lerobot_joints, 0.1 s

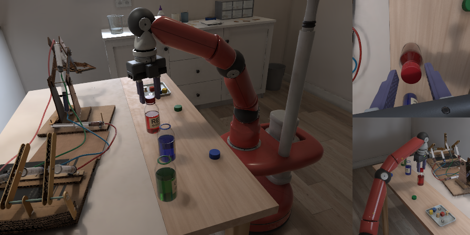R joints -48 36 -64 44 35 114 78, 544 197 126, 0 0 -100, -96 -28 0, 43. Torso joints 188. Camera 657 916 443, -23 -85 -48, -96 29 -5
{"j1.pos": -47.9, "j2.pos": 35.5, "j3.pos": -63.9, "j4.pos": 44.4, "j5.pos": 35.0, "j6.pos": 113.6, "j7.pos": 78.0, "grip.pos": 40, "t1.pos": 188.4}

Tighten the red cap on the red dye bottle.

{"j1.pos": -48.0, "j2.pos": 35.5, "j3.pos": -64.0, "j4.pos": 44.5, "j5.pos": 34.9, "j6.pos": 113.5, "j7.pos": 78.0, "grip.pos": 40, "t1.pos": 188.6}
